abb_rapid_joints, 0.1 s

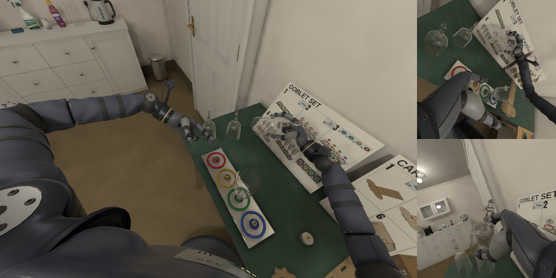R joints 25 25 -26 81 123 -33 -31, 614 -67 216, 10 96 -27, 87 5 48, 61, tips 15 9 124, 24 84 125, 6 86 125, -10 43 56, -22 42 51. L joints 70 68 -90 102 143 -53 29, 429 165 244, -56 -81 -17, -70 36 61, 96, tips 15 12 123, 23 -101 126, 7 -106 125, -10 -40 66, -21 -39 59. Torso joints 745. Base. Head 20 51. Camera 121 26 670, 59 21 -78, 34 -94 0
T_ROB_R: MoveAbsJ [25.1,24.7,-26.1,81.0,122.7,-33.4,-31.4], vmax, fine, tool0;
T_ROB_R: g_MoveTo 61.2;
T_ROB_R: Set_thumb [15.1,8.7,124.5];
T_ROB_R: Set_index [24.0,84.2,125.4];
T_ROB_R: Set_middle [6.4,85.6,125.2];
T_ROB_R: Set_ring [-10.4,42.8,55.9];
T_ROB_R: Set_little [-21.9,41.8,51.1];
T_ROB_L: MoveAbsJ [70.3,68.1,-89.6,101.9,142.8,-53.1,29.0], vmax, fine, tool0;
T_ROB_L: g_MoveTo 96.0;
T_ROB_L: Set_thumb [14.8,12.4,122.9];
T_ROB_L: Set_index [23.1,-101.4,125.7];
T_ROB_L: Set_middle [6.5,-106.0,125.1];
T_ROB_L: Set_ring [-10.2,-40.0,66.0];
T_ROB_L: Set_little [-21.5,-39.0,59.3];
Set_torso [744.5];
Set_base [0.0,0.0,0.0];
Set_head [20.0,51.4];

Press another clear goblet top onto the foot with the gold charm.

T_ROB_R: MoveAbsJ [22.1,19.4,-18.6,80.1,128.8,-39.1,-38.3], vmax, fine, tool0;
T_ROB_R: g_MoveTo 46.6;
T_ROB_R: Set_thumb [17.1,40.9,118.5];
T_ROB_R: Set_index [22.3,68.6,123.5];
T_ROB_R: Set_middle [6.4,69.0,121.4];
T_ROB_R: Set_ring [-10.6,43.1,55.7];
T_ROB_R: Set_little [-21.5,41.7,51.1];
T_ROB_L: MoveAbsJ [73.4,61.9,-88.3,98.2,140.9,-51.2,31.1], vmax, fine, tool0;
T_ROB_L: Set_thumb [14.9,12.7,122.4];
T_ROB_L: Set_index [23.4,-105.6,123.8];
T_ROB_L: Set_middle [6.5,-106.2,125.1];
T_ROB_L: Set_little [-21.3,-38.9,59.3];
Set_torso [743.1];
Set_head [19.9,51.4];
